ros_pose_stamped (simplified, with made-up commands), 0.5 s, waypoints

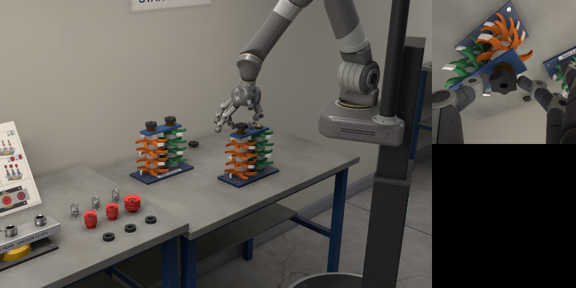R 473 49 233, 17 -23 -96, 89 46 5, 42, tips 0 -34 176, 30 95 176, 0 32 178, -30 94 176. Base. Camera -154 1955 903, 34 -87 -35, -93 -36 1
pose: {position: {x: 0.4726, y: 0.0487, z: 0.2326}, orientation: {x: 0.518, y: 0.843, z: -0.054, w: 0.133}}
gripper: {position: 0.0423}
thumb: {thumb_x: 0.0000, thumb_y: -0.0338, thumb_z: 0.1757}
index: {index_x: 0.0303, index_y: 0.0950, index_z: 0.1763}
middle: {middle_x: 0.0000, middle_y: 0.0318, middle_z: 0.1776}
ring: {ring_x: -0.0303, ring_y: 0.0943, ring_z: 0.1760}
base: {forward: 0.0000, left: 0.0000, turn_left: 0.000}

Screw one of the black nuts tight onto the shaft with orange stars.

pose: {position: {x: 0.4794, y: 0.0459, z: 0.2333}, orientation: {x: 0.525, y: 0.851, z: -0.006, w: 0.015}}
gripper: {position: 0.0525}
thumb: {thumb_x: 0.0000, thumb_y: -0.0398, thumb_z: 0.1757}
index: {index_x: 0.0303, index_y: 0.1222, index_z: 0.1591}
middle: {middle_x: 0.0000, middle_y: 0.0356, middle_z: 0.1776}
ring: {ring_x: -0.0303, ring_y: 0.1219, ring_z: 0.1592}
base: {forward: -0.0001, left: 0.0000, turn_left: 0.001}
